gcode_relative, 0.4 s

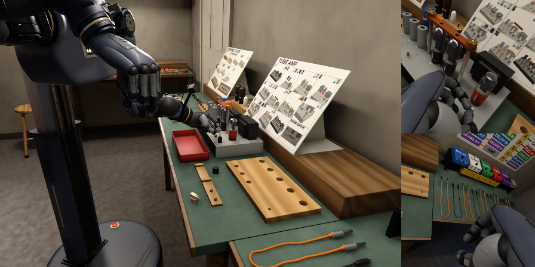R 461 -331 311, 0 0 -100, 100 0 0, 6, tips 15 32 124, 15 62 125, 6 43 74, -10 40 66, -21 39 60. L 511 130 94, 79 -4 -61, 0 -100 6, 0, tips 18 -37 107, 19 -53 108, 7 -44 67, -10 -41 60, -22 -41 54. Base. Camera 690 -723 450, -26 89 -38, 96 29 0

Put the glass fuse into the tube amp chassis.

T1 G91 G1 X0.0 Y0.0 Z0.0 A0.0 B0.0 C0.0 S6.2
T2 G91 G1 X0.2 Y-0.2 Z-3.2 A0.0 B0.0 C0.0 S0.5
